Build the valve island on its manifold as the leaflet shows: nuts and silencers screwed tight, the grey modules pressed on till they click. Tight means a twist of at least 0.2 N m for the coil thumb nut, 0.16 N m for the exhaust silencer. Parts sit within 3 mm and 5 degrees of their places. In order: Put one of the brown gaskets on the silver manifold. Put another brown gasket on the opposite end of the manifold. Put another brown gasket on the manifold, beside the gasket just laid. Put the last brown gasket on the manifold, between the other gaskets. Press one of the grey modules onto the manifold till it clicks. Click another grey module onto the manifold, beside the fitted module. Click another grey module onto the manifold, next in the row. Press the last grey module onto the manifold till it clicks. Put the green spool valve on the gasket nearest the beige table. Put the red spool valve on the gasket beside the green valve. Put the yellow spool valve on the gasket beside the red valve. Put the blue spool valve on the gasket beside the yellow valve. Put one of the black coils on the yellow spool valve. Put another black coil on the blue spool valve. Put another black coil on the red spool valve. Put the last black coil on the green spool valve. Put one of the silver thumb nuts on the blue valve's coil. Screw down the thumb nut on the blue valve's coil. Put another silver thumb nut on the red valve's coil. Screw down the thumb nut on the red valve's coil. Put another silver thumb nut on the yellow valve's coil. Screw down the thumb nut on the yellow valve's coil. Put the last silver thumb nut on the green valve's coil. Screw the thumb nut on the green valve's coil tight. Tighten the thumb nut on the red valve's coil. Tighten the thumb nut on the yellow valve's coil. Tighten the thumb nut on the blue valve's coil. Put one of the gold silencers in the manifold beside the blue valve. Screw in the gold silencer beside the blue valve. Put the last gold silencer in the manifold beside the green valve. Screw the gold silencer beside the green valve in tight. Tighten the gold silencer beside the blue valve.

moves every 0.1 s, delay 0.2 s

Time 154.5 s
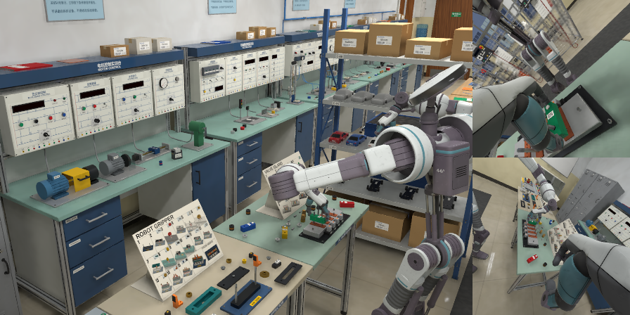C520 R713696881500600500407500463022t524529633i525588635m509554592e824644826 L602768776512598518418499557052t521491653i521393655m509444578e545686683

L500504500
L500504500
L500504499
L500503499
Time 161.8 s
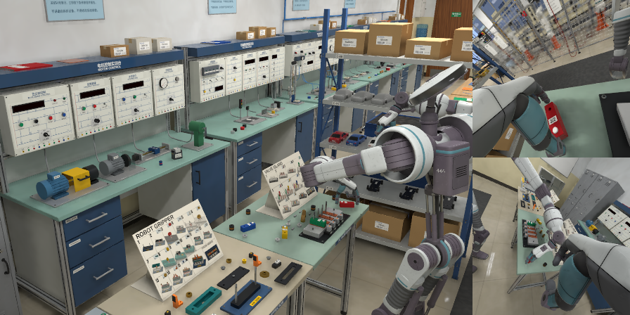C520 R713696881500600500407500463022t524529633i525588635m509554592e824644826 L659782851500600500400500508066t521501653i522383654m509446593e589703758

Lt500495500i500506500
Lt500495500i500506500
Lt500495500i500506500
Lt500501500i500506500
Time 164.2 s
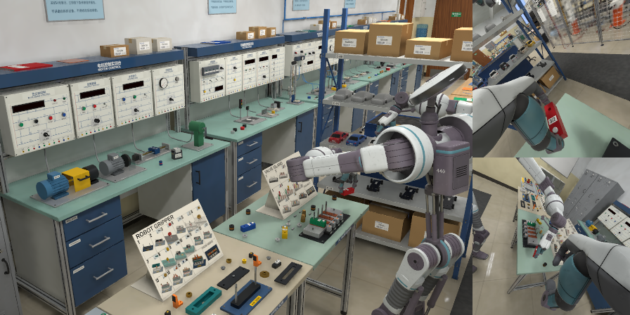C520 R713696881500600500407500463022t524529633i525588635m509554592e824644826 L657759848499600500418499443053t521492653i521394655m509444579e570691746

L482489476500473500500
L480494473500473499500
L480495472500473500500
L479495472500472500500
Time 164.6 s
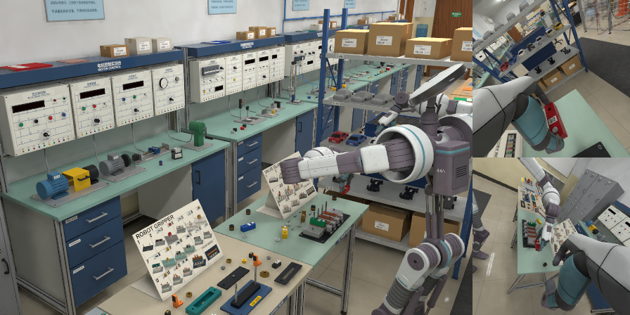C520 R713696881500600500407500463022t524529633i525588635m509554592e824644826 L650753839499600500447500415053t521492653i521394655m509444579e561689733

L479495472500472500500e491509470
L478496471500472501500e492508473
L478496471499473501500
L478498471499473501500
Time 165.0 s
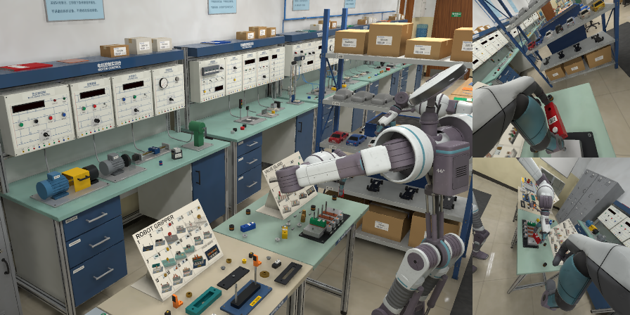C520 R713695881500600500407500463022t524529633i525588635m509554592e824644826 L639751826500600501489501401053t521492653i521394655m509444579e555694716

L478497472499472501500
L478498470499472501500
L478498469499473501500e498506484
L476499468499473501500e498504484
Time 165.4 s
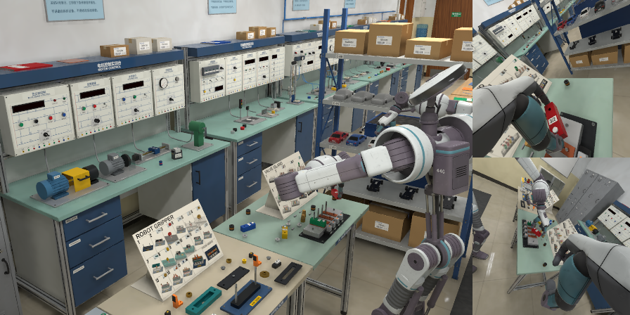C520 R713696881500600500407500463022t524529633i525588635m509554592e824644826 L630750814501600501529501404053t521492653i521394655m509444579e554699706

L475500468498473501500e499505485
L475501468498474501500e500506484
L476503468498475501500e500505484
L477505469498479501500e499504482
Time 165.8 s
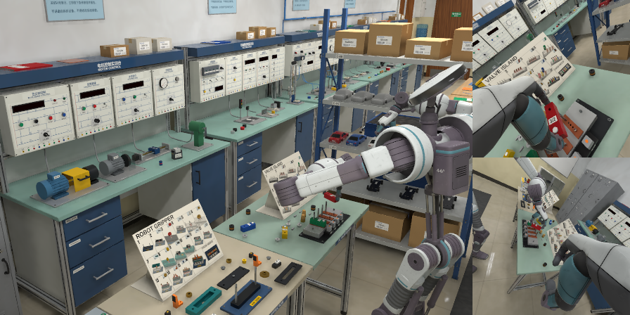C520 R713696881500600500407500463022t524529633i525588635m509554592e824644826 L621749802501600501559501419053t521492653i521394655m509444579e553700700

L479507472498483501500e498503482
L483509477498488501500e498502484
L488507484499492501500e499500488
L493504491
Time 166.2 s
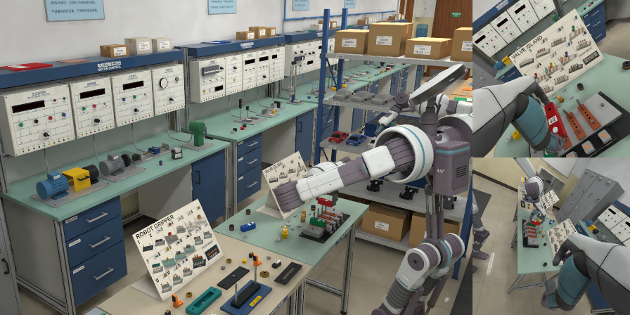C520 R713696881500600500407500463022t524529633i525588635m509554592e824644826 L612751790501600501580500439053t521492653i521394655m509444579e552701691

hold
L500501500
hold
L500500500499500500500
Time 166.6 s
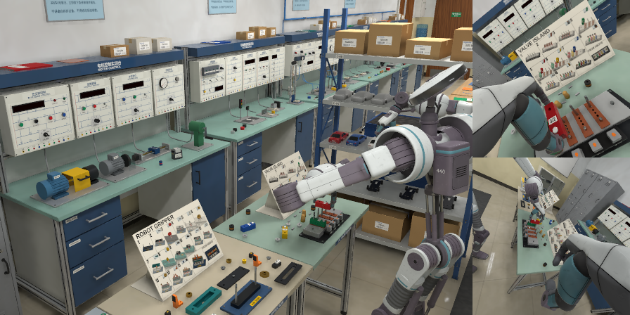C520 R713696881500600500407500463022t524529633i525588635m509554592e824644826 L609753787500600501582501443053t521492653i521394655m509444579e551701687

hold
Lt500474498i503526497
hold
hold
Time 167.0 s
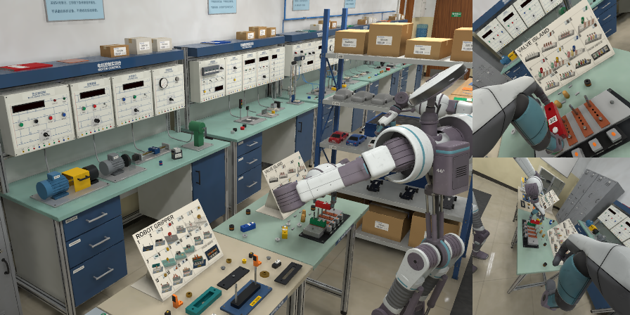C520 R713696881500600500407500463022t524529633i525588635m509554592e824644826 L609753787500600500582500443053t521492653i521394655m509444579e551701687

L500500500501500500500
L498502498503500500500
L497503497504500500500
L498505498
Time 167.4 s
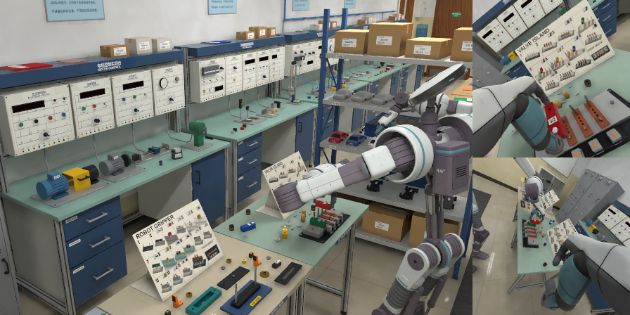C520 R713696881500600500407500463022t524529633i525588635m509554592e824644826 L609753787500600501582501443053t520492653i521395654m509444579e551701687

L499505500
L500504500
L501502500
L500502500
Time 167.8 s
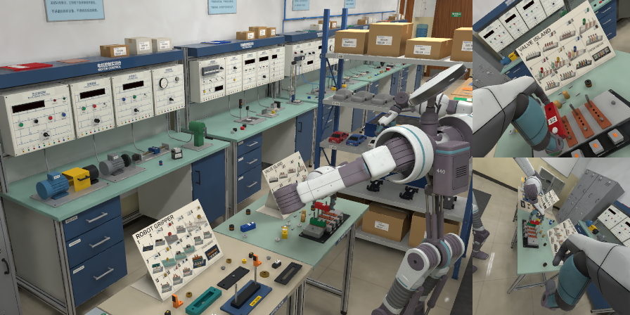C520 R713696881500600500407500463022t524529633i525588635m509554592e824644826 L608755786500600504582502443053t520492653i521395654m509444579e551702684

L500502500
L500502500
L500502500
L500504500
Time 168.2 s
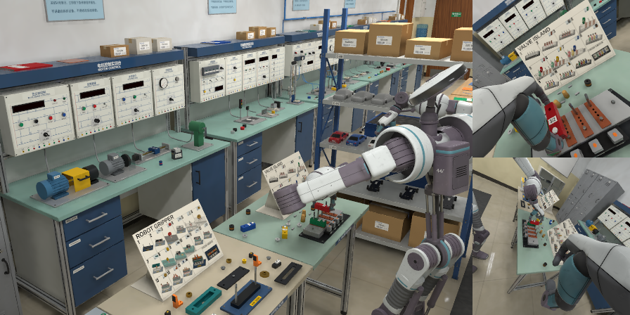C520 R713696881500600500407500463022t524529633i525588635m509554592e824644826 L609756786500600504582502443053t520492653i521395654m509444579e552702684

L500505500
L500505500
L500505500
L500506500
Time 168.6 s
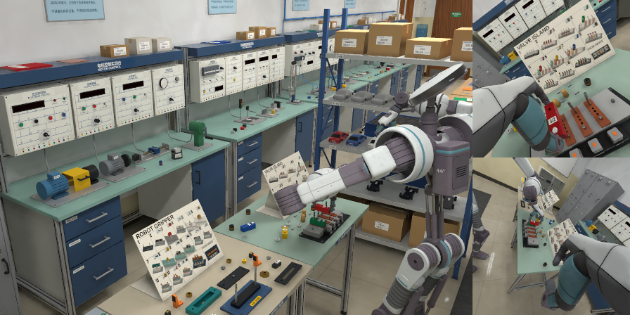C520 R713696881500600500407500463022t524529633i525588635m509554592e824644826 L609758786500600504582502443053t520492653i521395654m509444579e552703684

L500506500
L500505500
L500505499
L500506499
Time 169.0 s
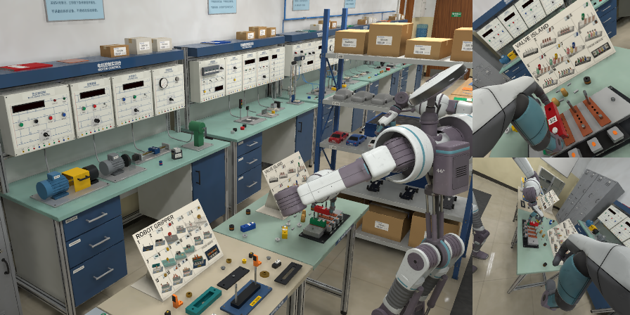C520 R713696881500600500407500463022t524529633i525588635m509554592e824644826 L608761786500600504582502443053t520492653i521395654m509444579e552704683

L500506500
L500506500
L500505500t502474498
L500505500e499498500
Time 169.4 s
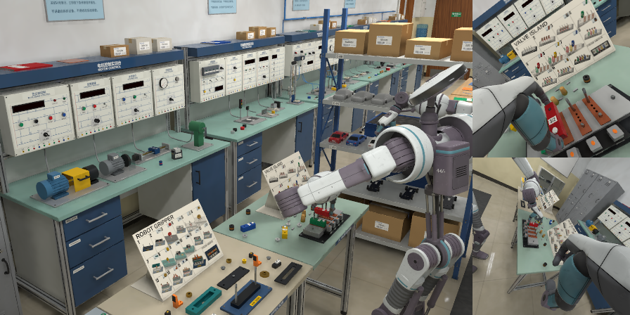C520 R713696881500600500407500463022t524529633i525588635m509554592e824644826 L608763786500600504582502443053t520492653i521395654m509444579e553705683

L500505500
L500505500
L501506499
L500506500
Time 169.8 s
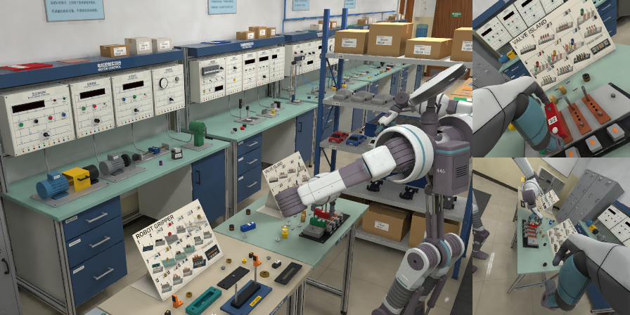C520 R713696881500600500407500463022t524529633i525588635m509554592e824644826 L608766786500600504582502443053t521492653i521395654m509444579e553705683

L500506500
L500505500
L500505499
L500504500
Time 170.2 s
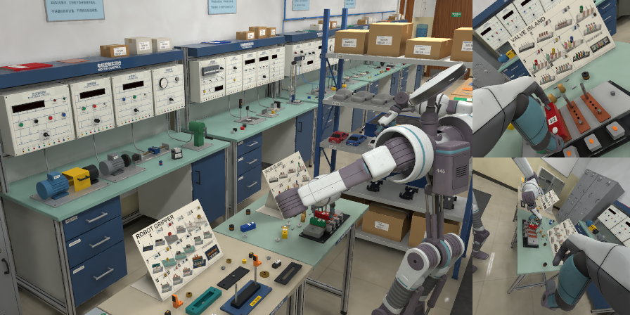C520 R713696881500600500407500463022t524529633i525588635m509554592e824644826 L608768786500600504582502443053t521492653i521395654m509444579e554706682

L500504500
L500503500
L501503499
L500503500
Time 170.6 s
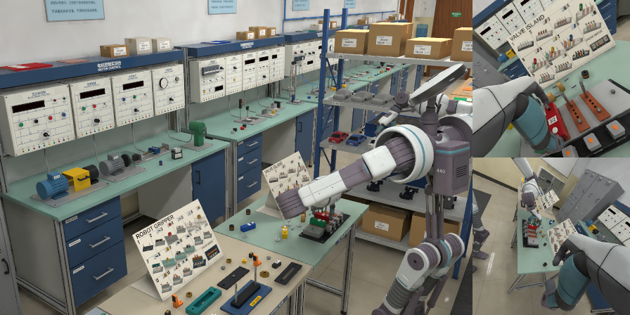C520 R713696881500600500407500463022t524529633i525588635m509554592e824644826 L608770786500600504582502443053t521492653i521395654m509444579e554707682

L500503500
L500503500
L500503500
hold
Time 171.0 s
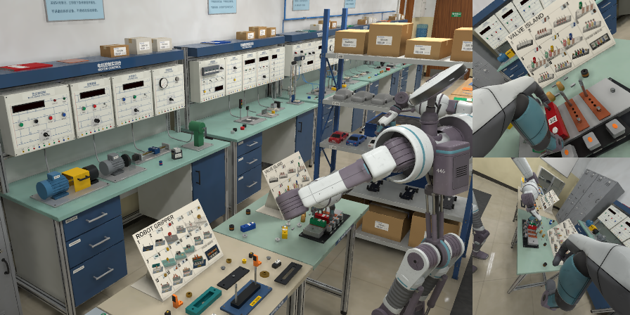C520 R713696881500600500407500463022t524529633i525588635m509554592e824644826 L608772786500600504582502443053t521492653i521395654m509444579e554707682

L500501500
L500501500
L500502499
L500502499
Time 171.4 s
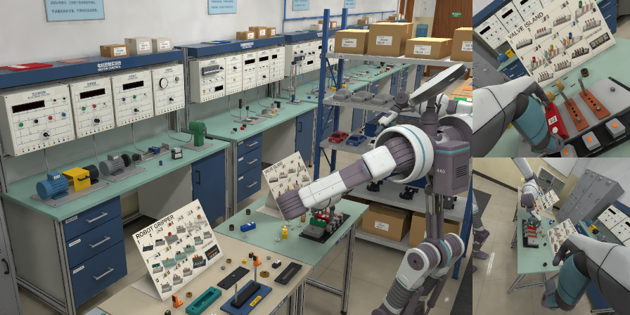C520 R713696881500600500407500463022t524529633i525588635m509554592e824644826 L608773786500600504582502443053t521492653i521395654m509444579e555708682

hold
L500499500
hold
L500500500
hold
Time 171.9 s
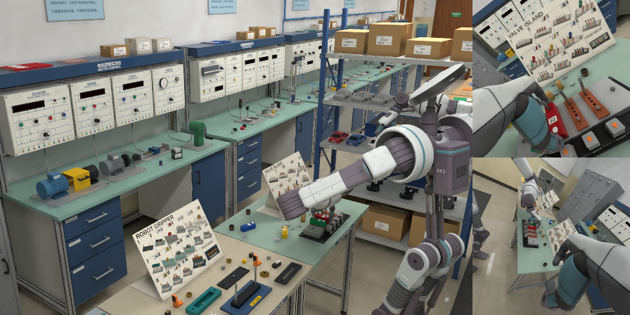C520 R713696881500600500407500463022t524529633i525588635m509554592e824644826 L608773786500600504582502443052t521492653i521394654m509444579e555708682

hold
hold
L500499500
L500498500t501481499i501519499
Lt500493500i500507500
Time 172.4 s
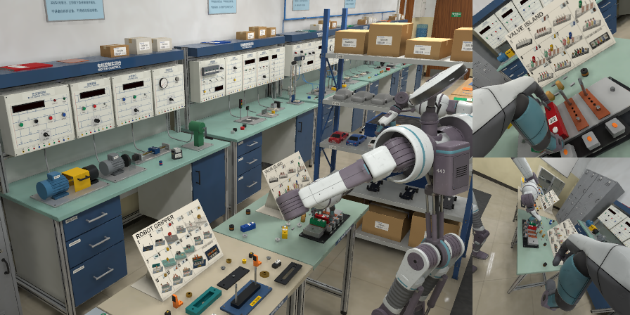C520 R713696881500600500407500463022t524529633i525588635m509554592e824644826 L608773786500600504582502443052t521492653i521394654m509444579e555708682

Lt500501500i500499500
hold
Li501499500
Lt500501500
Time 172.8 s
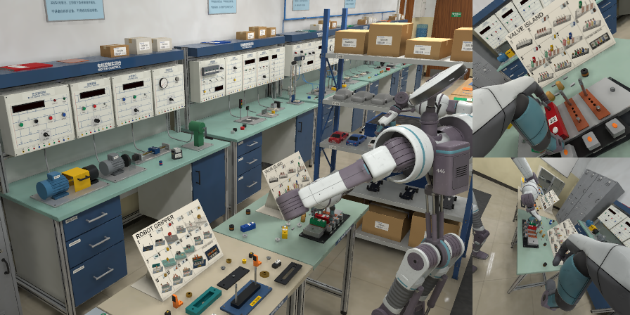C520 R713696881500600500407500463022t524529633i525588635m509554592e824644826 L608772786500600504582502443056t521494653i521392654m509444579e555708682

Lt500502500i500498500
Lt500505500i500494500m500501504
Lt500504500m500502508
Lt500501500i500497500m500502509
Lt500499500m500500509
L500498500
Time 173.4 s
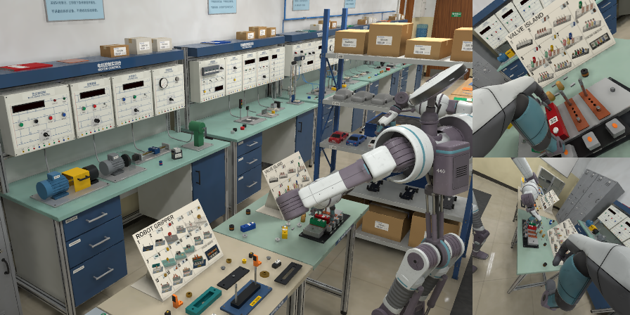C520 R713696881500600500407500463022t524529633i525588635m509554592e824644826 L608772786500600504582502443062t521499653i522387654m509446584e555708682

L500495500t500499500m500499504
L500492500m500500502
L500491500500501500500
L499489500499505500500
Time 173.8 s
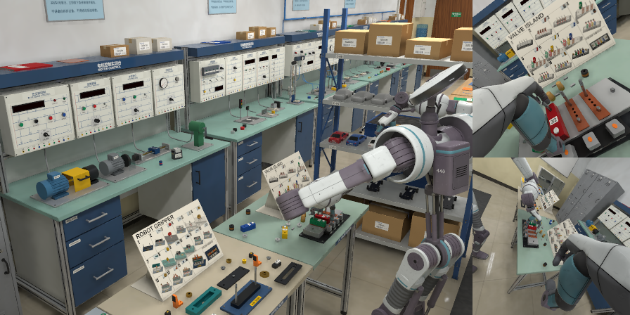C520 R713696881500600500407500463022t524529633i525588635m509554592e824644826 L608771786500600504582502443061t521498653i522386654m509446592e554708682

L496488499498511501500
L490487496497517502500
L483489493496521503500
L474493490496524503500e484462467
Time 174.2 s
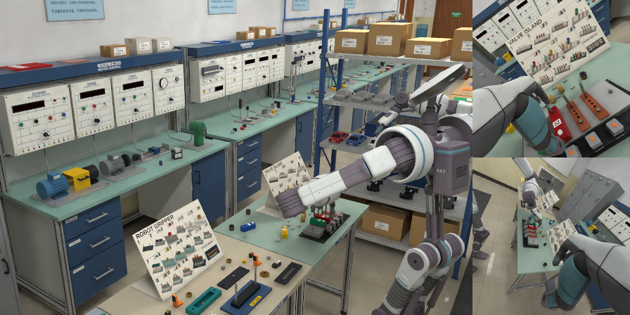C520 R713696881500600500407500463022t524529633i525588635m509554592e824644826 L608767786499600503578502437061t521498653i522386654m509446593e553704681

L466498486496526504500e486458459
L460502484497526504500e489459453
L457506482498526504500t500501500i500499500e493461452
L454510480498527504500t500504500i500496500
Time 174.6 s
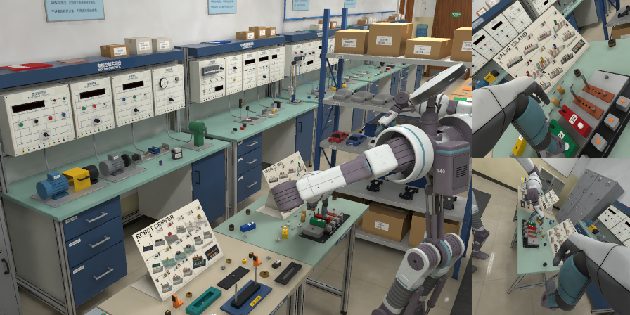C520 R713696881500600500407500463022t524529633i525588635m509554592e824644826 L598764782493600498553501415061t521498653i521386654m509446593e547690669

L452509480499526505500
L453510480499525504500i500498500
L456511481499523504500
L460512484500518503500
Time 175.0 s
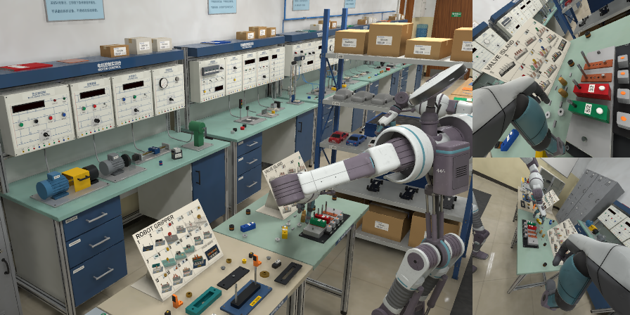C520 R713695881500600500407500463022t524529633i525588635m509554592e824644826 L579767775484599498517501402066t521501653i521383654m509446593e545676651

L465513486501512502500
L473513489501507501500
L482510493500503501500
L491506496
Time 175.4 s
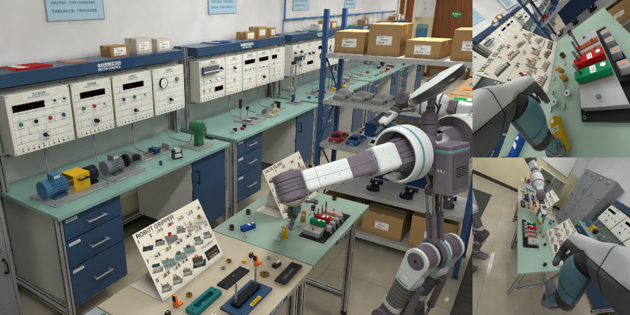C520 R713696881500600500407500463022t524529633i525588635m509554592e824644826 L561772768479598503489500401067t521502653i521383654m509446593e547668640

hold
L500500500500500500500
L500500500
hold
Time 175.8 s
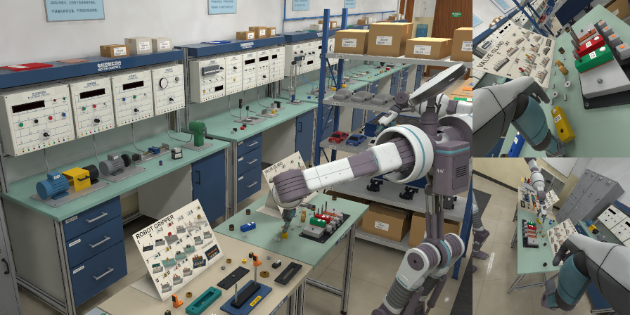C520 R713696881500600500407500463022t524529633i525588635m509554592e824644826 L558775766478598503488500401067t521502653i521383654m509446593e547668639

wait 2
L500505500500499500500
L499511500500497500500
L499515499
L499514499
L500512500
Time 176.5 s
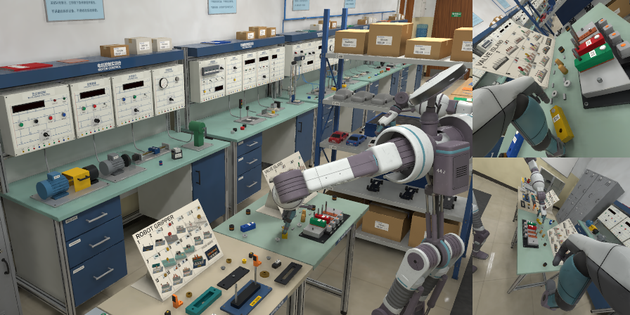C520 R713696881500600500407500463022t524529633i525588635m509554592e824644826 L558777766479598503490500401067t521502653i521383654m509446593e547669640

L501509500
L501505500
hold
hold
